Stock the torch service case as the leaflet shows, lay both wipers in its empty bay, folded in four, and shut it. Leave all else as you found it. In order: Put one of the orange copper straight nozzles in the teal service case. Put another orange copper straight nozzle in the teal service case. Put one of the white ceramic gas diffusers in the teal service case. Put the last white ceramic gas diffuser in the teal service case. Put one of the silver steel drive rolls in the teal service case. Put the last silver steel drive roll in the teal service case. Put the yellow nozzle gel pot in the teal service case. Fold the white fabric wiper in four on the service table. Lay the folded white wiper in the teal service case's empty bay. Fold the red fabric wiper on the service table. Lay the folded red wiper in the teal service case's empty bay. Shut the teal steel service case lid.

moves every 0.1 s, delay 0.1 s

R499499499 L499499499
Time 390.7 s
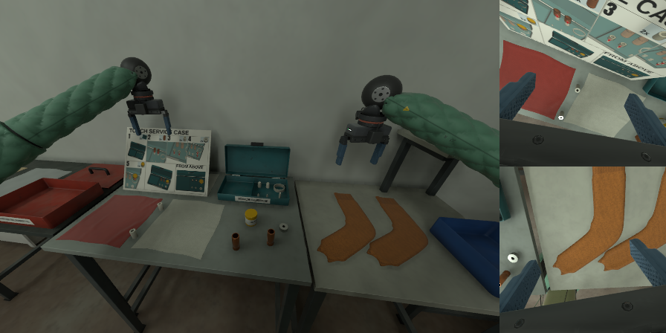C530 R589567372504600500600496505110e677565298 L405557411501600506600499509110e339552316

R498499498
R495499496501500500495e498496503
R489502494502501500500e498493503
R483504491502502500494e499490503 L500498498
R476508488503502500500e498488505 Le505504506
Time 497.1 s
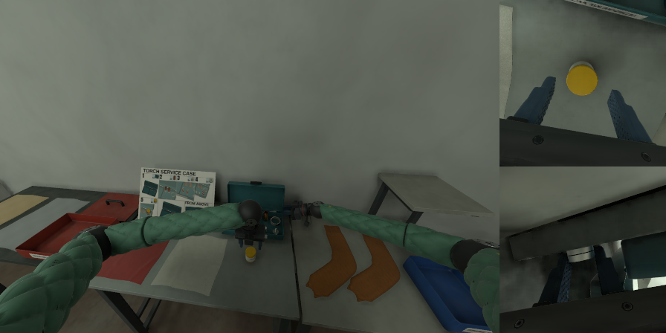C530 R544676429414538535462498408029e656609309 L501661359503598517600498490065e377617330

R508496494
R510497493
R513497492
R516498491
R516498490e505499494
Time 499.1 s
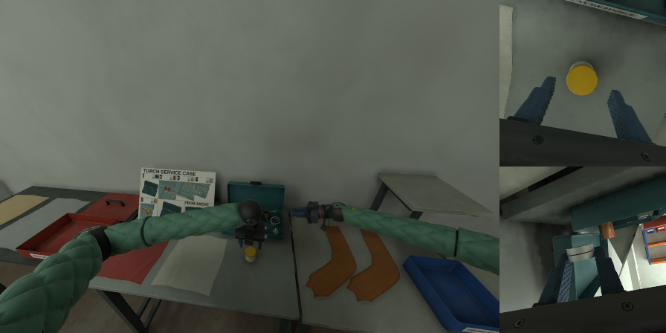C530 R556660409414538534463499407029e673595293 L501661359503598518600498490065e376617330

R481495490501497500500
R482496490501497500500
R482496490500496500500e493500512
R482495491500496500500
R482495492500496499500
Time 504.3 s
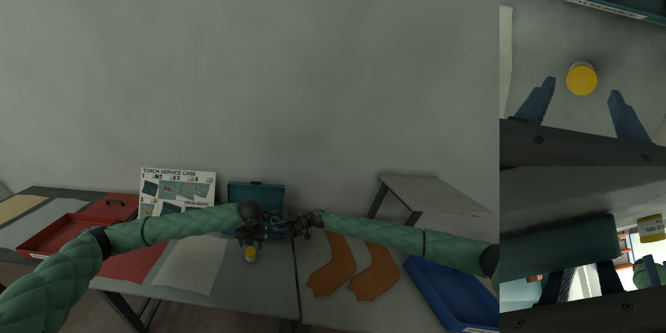C530 R530669390407538501499499400029e664603302 L501660359503598518600498490065e377617330

R499498499500500500515
R499498499500500500505
hold
hold
hold
hold
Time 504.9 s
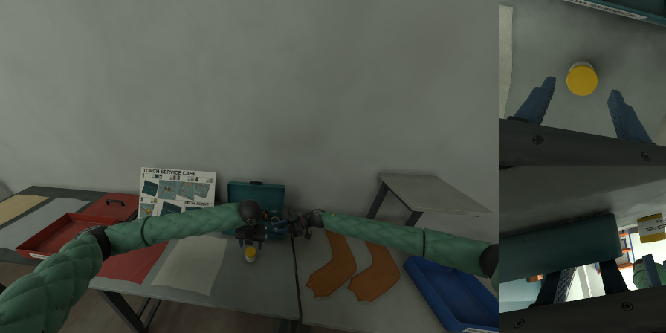C530 R530669390407537501499499400034e664603302 L501660359503598517600498491065e377617330

hold
R500496499
R501493499
R503488499e500494503
R505485498
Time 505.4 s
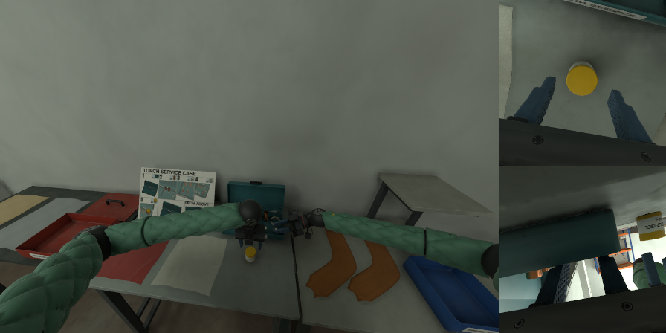C530 R531668390407537501499499400034e664603302 L501660359503598517600498490065e377617330

R508481498501499499500
R510479496503498498500
R513479492507497495500
R516482487510495492500
R518483485511494490500
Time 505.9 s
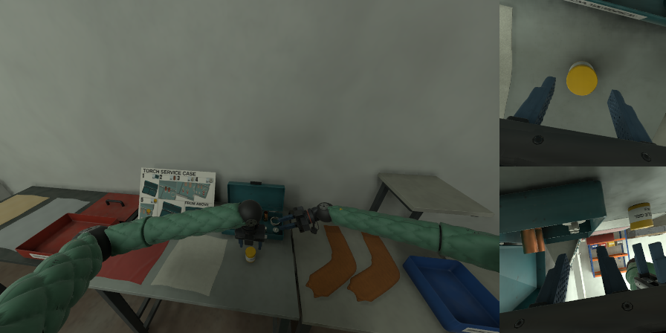C530 R536660388409541500501504400034e669595299 L501661359503598517600498490065e377617330

R518483486512493490500
R518484487512493490500
R517485488512493490500
R513488487512491491500
R508491487511489493500e502490500
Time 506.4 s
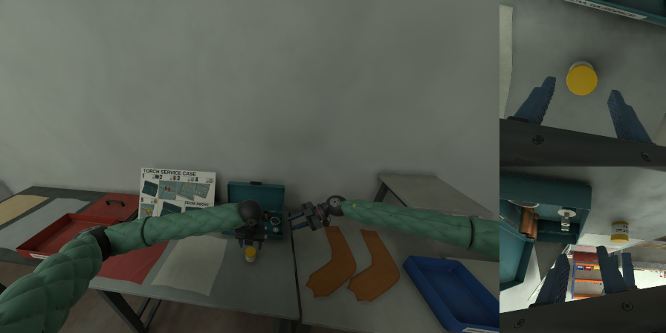C530 R546651381418558501517526405034e676583293 L501661359503598518600498490065e376617330

R504493487511487494500
R504494489511486493500
R503496489512486493500
R503495488512486494500
R504496487511486494500
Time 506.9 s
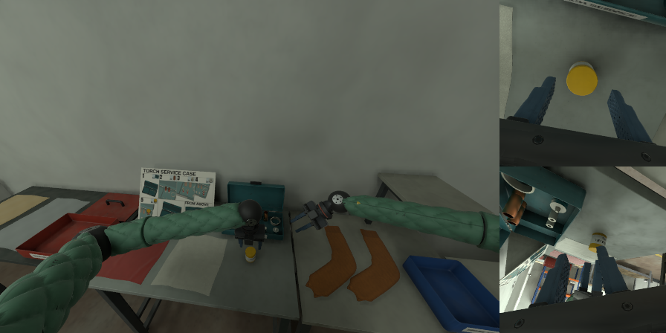C530 R549649376426567495542541419034e678579291 L501661359503598517600498491065e376617330

R504497488511486494500
R502497488511486493500
R502496489511486493500
R502496489511486494500
R502497489511487494500
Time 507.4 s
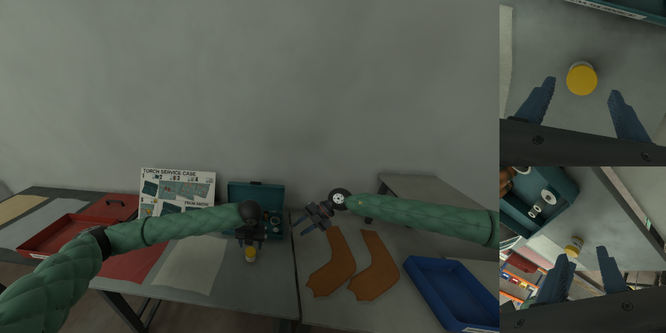C530 R551647370436577493566549442034e679576290 L501661359503598518600498490065e376617330

R504497489512487494500
R505497490511486494500e500495502
R505497490511486494500
R504496491512486493500
R503497490511486493500
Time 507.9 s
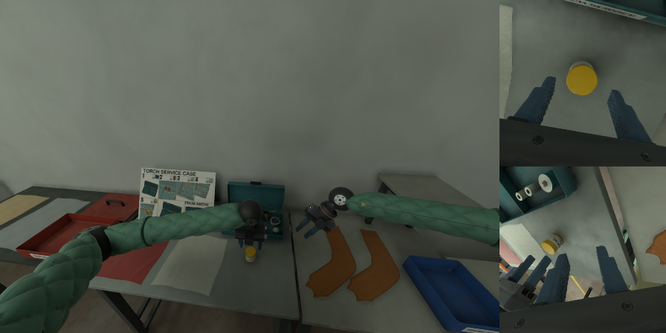C530 R554646365447584495582550472034e680574289 L501661359503598518600498490065e376617330

R503496490511486494500
R503496490511487494500
R503496491511487494500
R503496490511486494500
R503496490511486494500
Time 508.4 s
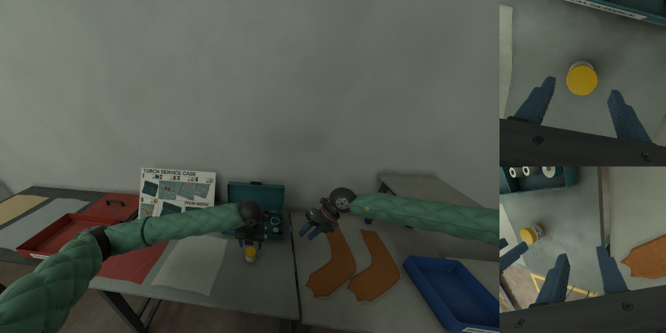C530 R555645361457590501590543503034e681572287 L501661360503598518600498490065e376617330

R502497490509485494500
R501499490506484494500
R499500490505482494500e495498511
R498500491504482494500
R498499492503483494500
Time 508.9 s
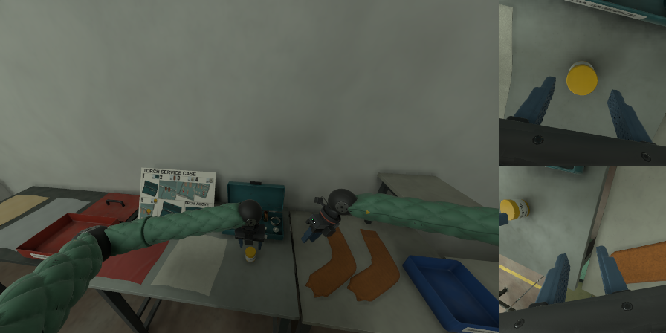C530 R556645356466594502588531536034e681571287 L501661360503598517600498490065e376617330

R498500491503483494500
R498500491503482494500
R498500491503482494500
R498499491503483494500
R498499491504483494500
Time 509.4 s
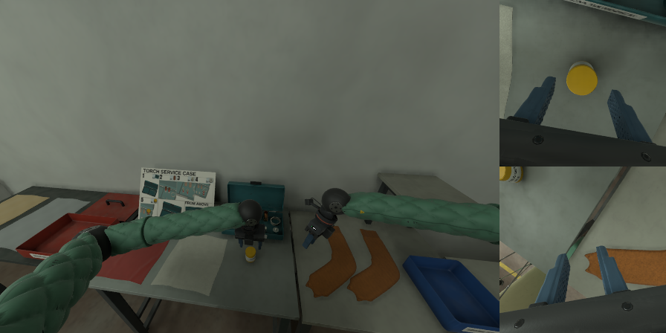C530 R556645352476597498575519564034e679571292 L501661360503598518600498490065e376617330

R498499492504482494500
R498500492503482494500e493498514
R497499492503483494500
R496499492503484495500
R496499493502488496500e493484515
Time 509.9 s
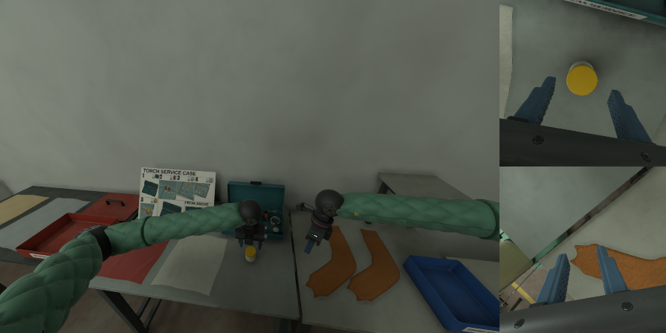C530 R555645348487599499552508585034e676569297 L501660359503598517600498490065e377617330

R498499496501494498500e492469516
R500497499501498499500e493464514
R501498499
hold
R500499498
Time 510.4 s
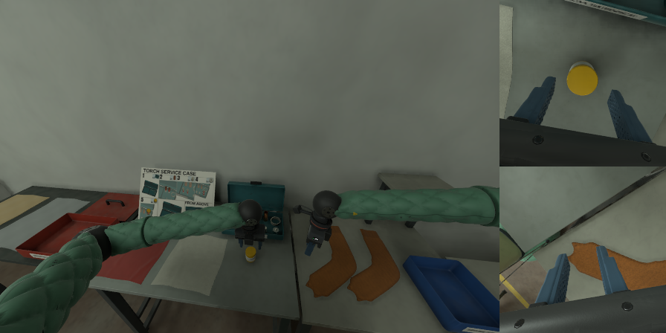C530 R555646347490599500545505589034e674558302 L501661359503598517600498491065e377617330

hold
hold
hold
hold
L499500499
L500502499501500499503
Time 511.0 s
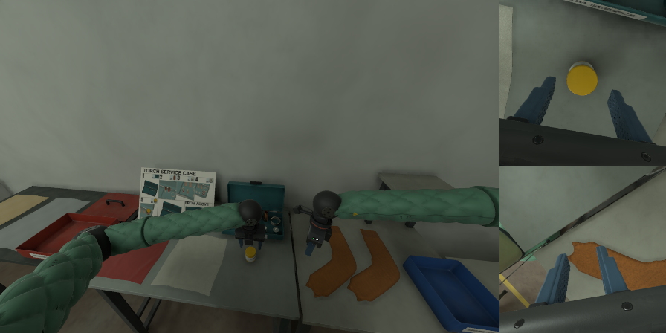C530 R555646346490599499545505589034e674558302 L501660359503598518600498490065e377617330

L499505500
L498507500500500500497
L498510499
L499513499500500500493
L499514499e502504498
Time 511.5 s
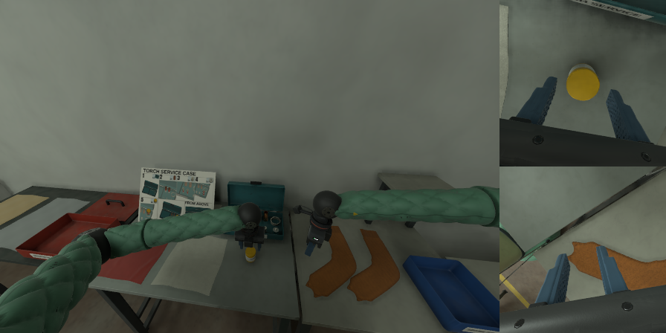C530 R555646346490599499545505589034e674558302 L501664360504598518600498490062e376618329

L500512499
L500509499
L500508499
L499505500
L499502500501500500503
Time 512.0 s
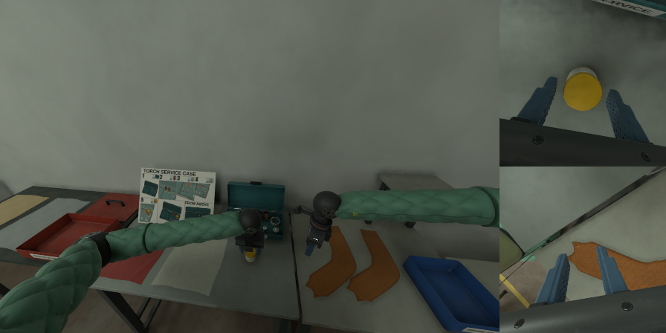C530 R555646346490599499545505589034e674558302 L501671360504598518600498491061e376621328

L499500499
hold
L500499499500500500496
hold
hold
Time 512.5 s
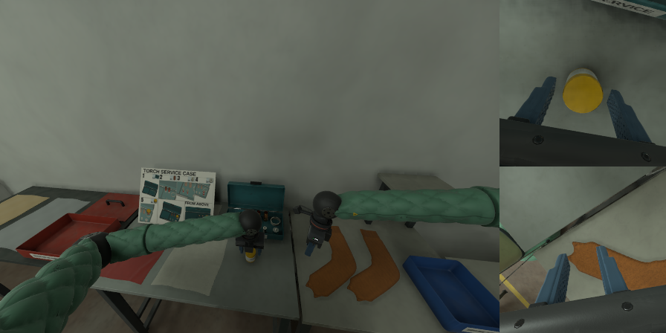C530 R555646346490599499545505589034e674558302 L502672360503598519600498491064e376621327

hold
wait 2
L499498499500500499460
L499499499500500499460
L499499499500500500460
L499499498500500500490
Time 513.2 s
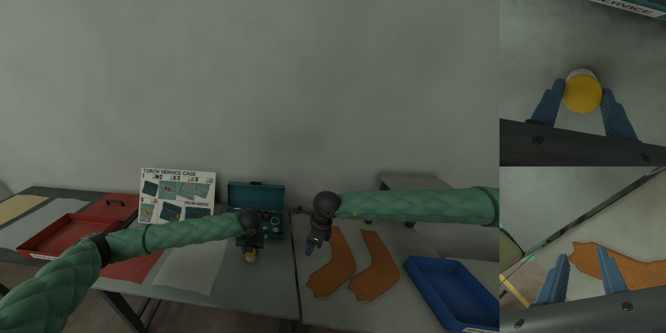C530 R555646346490599499545505589034e674558302 L501672360504598518600497491044e376621327

L499499499500500500490
L499499499500500500490
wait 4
L500498499
L500496499
L500493500
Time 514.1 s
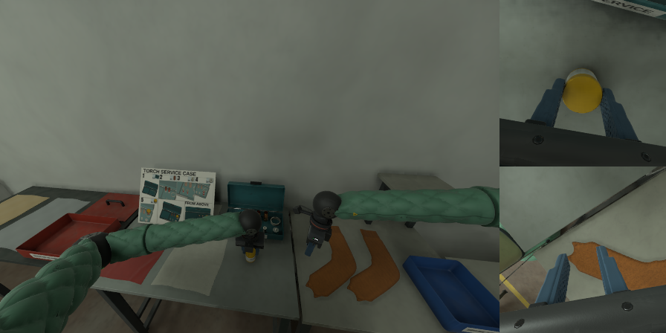C530 R555646346490599499545505589034e674558302 L502672360504598518600498491044e376621327

L500491501
L500488501
L499486500
L499482501
L500479502
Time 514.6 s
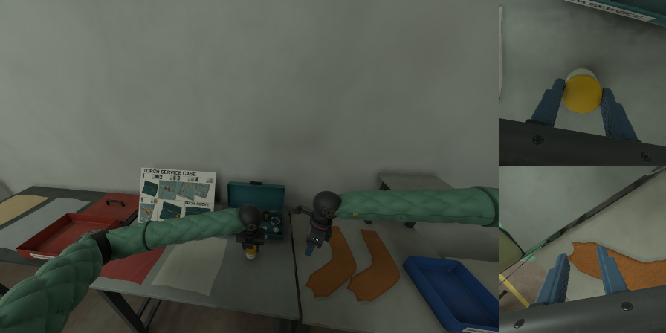C530 R555646346490599499545505589034e674558302 L502667361504598518600498490044e377620329

L501477503
L502477504e506488510
L505480506
L508485509
L511491513
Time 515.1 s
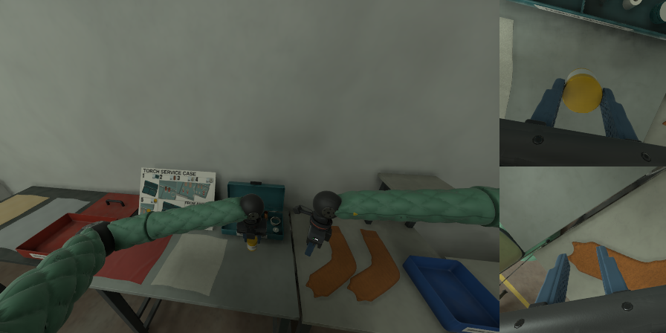C530 R555646346490599499545505589034e674558302 L504656364504598518600498490044e378614333

L514495516
L515497518
L515498517
L515498518501499500500
L515499518
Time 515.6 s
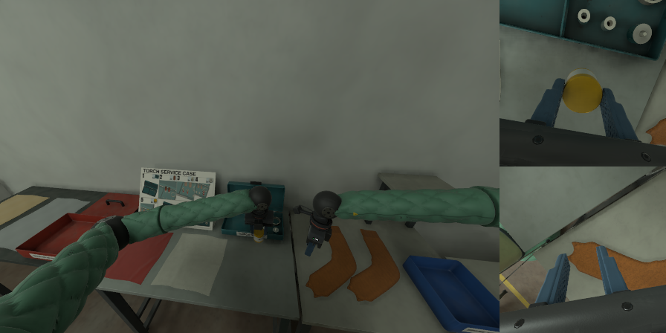C530 R554646346490599499545505589034e674558302 L512655373504598518600498491044e387613337

L516498517
L517498516
L517497516
L516497518
L515497518e522494510
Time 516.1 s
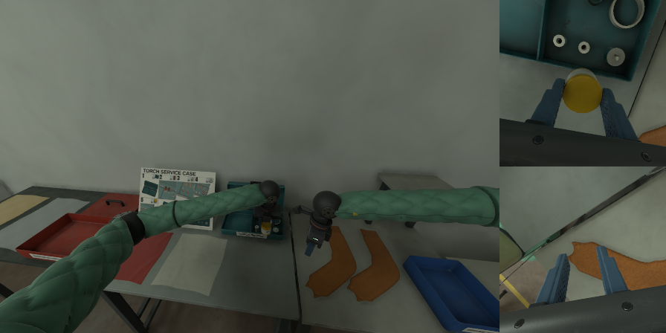C530 R554646346490599499545505589034e673558302 L520655381503598519600498491044e397612341

L515498518
L515498517
L515498517
L515499517
L514500516
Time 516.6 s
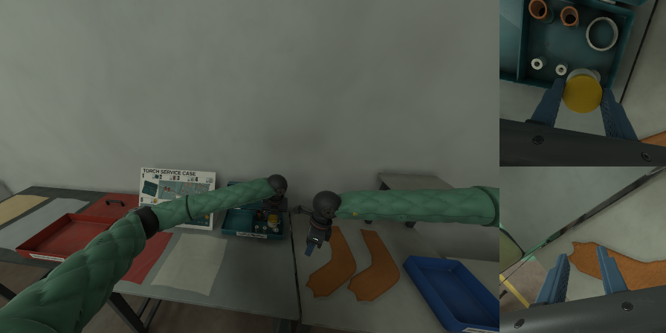C530 R554646346490599499545505589034e673558301 L528655391503598518600498491044e407610346

L512500517
L508501519
L505504519
L503506518
L502505515
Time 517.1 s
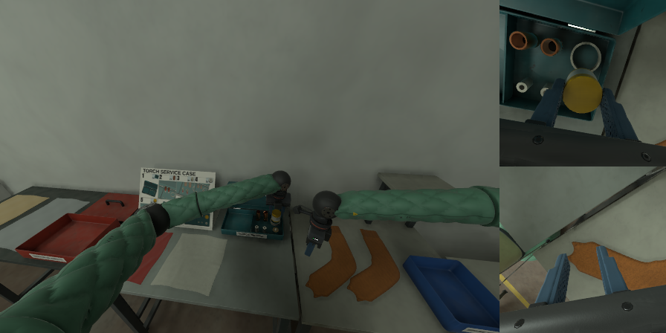C530 R554646346490599499545505589034e673558301 L534657402503598519600498492044e415609348

L502504512
L501503509e511497503
L500502506
L500500504
L499500502
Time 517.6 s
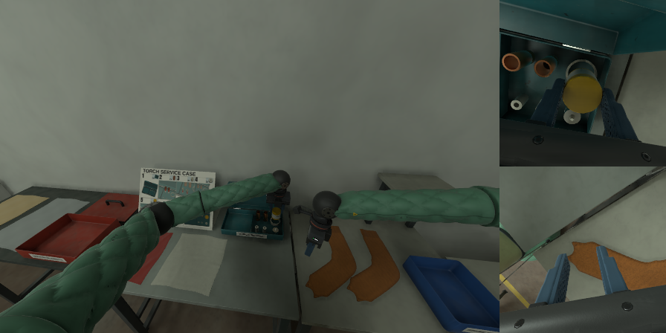C530 R554646346490599499545505589034e673558301 L535660408503598519600498491044e418608348

hold
hold
hold
L499500499
L499502500
L499505500
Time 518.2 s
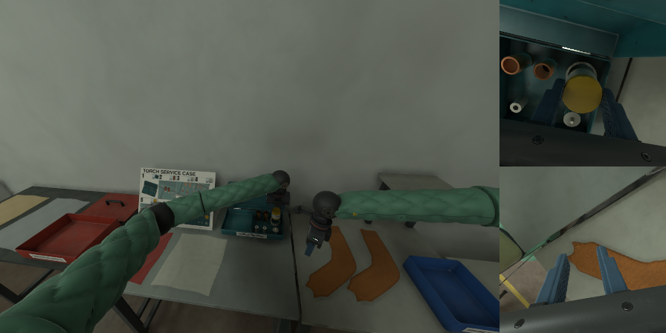C530 R554646346490599499545505589034e673558301 L535660409503598519600498491044e418608348

L499507499
L499508499
L499507499
L499505499
L499503499
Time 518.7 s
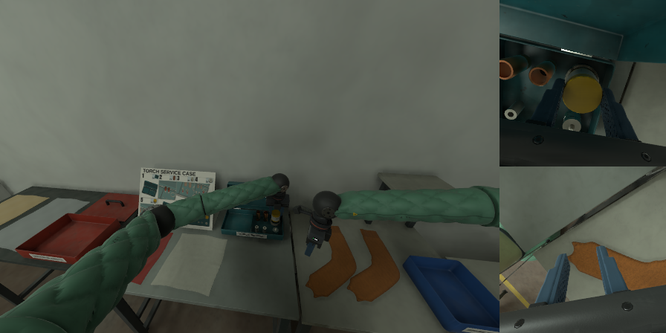C530 R554646346490599499545505589034e673558301 L535665409503598519600498491044e418610348

L499501499
hold
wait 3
L500499500
L501501500
L500502499
